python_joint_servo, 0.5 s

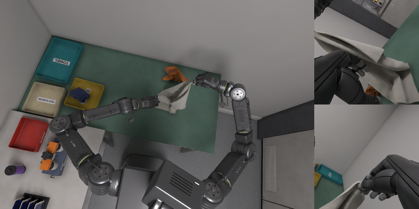R joints 61 45 -37 91 116 -59 -38, 563 -122 427, 14 62 -77, 29 72 63, 0, tips 17 40 105, 14 51 107, 4 38 105, -11 39 102, -24 40 92. L joints 58 55 -71 123 61 -36 -12, 478 67 231, 40 -19 -90, -21 93 -29, 50, tips 13 -8 104, 18 -71 105, 3 -71 105, -10 -71 102, -23 -73 92. Torso joints 799. Base. Camera 156 92 1213, 31 -6 -95, 15 -98 11
right.servo_j([1.059, 0.780, -0.644, 1.596, 2.029, -1.032, -0.662])
right.gripper.move(0.000)
right.move_thumb(0.017, 0.040, 0.105)
right.move_index(0.014, 0.051, 0.107)
right.move_middle(0.004, 0.038, 0.105)
right.move_ring(-0.011, 0.039, 0.102)
right.move_little(-0.024, 0.040, 0.092)
left.servo_j([1.017, 0.956, -1.247, 2.143, 1.058, -0.631, -0.207])
left.gripper.move(0.050)
left.move_thumb(0.013, -0.008, 0.104)
left.move_index(0.018, -0.071, 0.105)
left.move_middle(0.003, -0.071, 0.105)
left.move_ring(-0.010, -0.071, 0.102)
left.move_little(-0.023, -0.073, 0.092)
torso.move(0.799)
base.move(0.000, 0.000, 0.000)

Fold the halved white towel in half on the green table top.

right.move_thumb(0.015, 0.063, 0.094)
right.move_index(0.016, 0.031, 0.100)
right.move_middle(0.004, 0.032, 0.102)
right.move_little(-0.024, 0.041, 0.092)
left.gripper.move(0.051)
left.move_middle(0.004, -0.071, 0.105)
left.move_little(-0.023, -0.073, 0.091)
